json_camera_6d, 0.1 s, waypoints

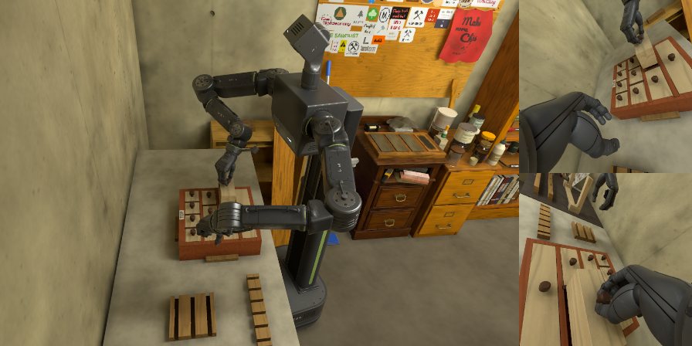R -126 33 1388, -4 81 58, -60 45 -67, 7, tips 13 30 103, 20 51 105, 5 47 104, -8 36 47, -18 35 43. L -145 200 1094, -9 79 61, 66 51 -55, 30, tips 12 -18 104, 20 -60 105, 5 -61 105, -9 -34 56, -18 -33 50. Base. Camera 1068, 9 -79 -61
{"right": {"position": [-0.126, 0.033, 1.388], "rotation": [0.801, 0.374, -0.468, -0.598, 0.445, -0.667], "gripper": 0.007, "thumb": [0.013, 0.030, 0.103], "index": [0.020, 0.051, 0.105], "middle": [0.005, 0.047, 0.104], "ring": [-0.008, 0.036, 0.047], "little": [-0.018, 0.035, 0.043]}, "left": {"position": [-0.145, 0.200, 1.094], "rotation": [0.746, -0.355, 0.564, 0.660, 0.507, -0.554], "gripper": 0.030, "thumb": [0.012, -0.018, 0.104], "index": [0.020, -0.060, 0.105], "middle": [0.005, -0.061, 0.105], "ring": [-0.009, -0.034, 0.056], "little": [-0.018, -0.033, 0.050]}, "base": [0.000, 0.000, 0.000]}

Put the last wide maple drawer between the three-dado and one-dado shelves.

{"right": {"position": [-0.126, 0.039, 1.393], "rotation": [0.802, 0.371, -0.469, -0.596, 0.446, -0.667], "gripper": 0.000, "thumb": [0.017, 0.046, 0.097], "index": [0.018, 0.041, 0.101], "middle": [0.005, 0.042, 0.101], "ring": [-0.008, 0.035, 0.048], "little": [-0.018, 0.034, 0.043]}, "left": {"position": [-0.145, 0.200, 1.094], "rotation": [0.746, -0.355, 0.564, 0.660, 0.507, -0.554], "gripper": 0.030, "thumb": [0.012, -0.018, 0.104], "index": [0.020, -0.060, 0.105], "middle": [0.005, -0.061, 0.105], "ring": [-0.009, -0.034, 0.056], "little": [-0.018, -0.033, 0.050]}, "base": [0.000, 0.000, 0.001]}
